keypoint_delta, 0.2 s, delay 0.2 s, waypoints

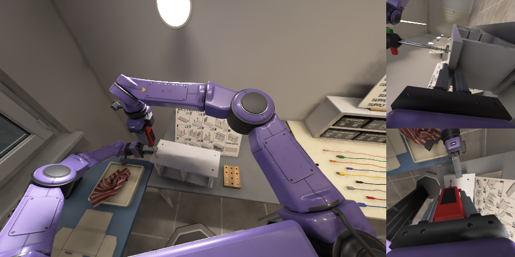R -189 415 332, 0 100 0, 14 0 99, 46. L -201 594 374, 100 0 -7, 0 100 0, 16. Base. Head -10 48. Camera 758, 0 74 67, 100 0 0

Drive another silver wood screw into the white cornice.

R501502500499500510497500490 L499502499501485501501517501 B500500500 E502500
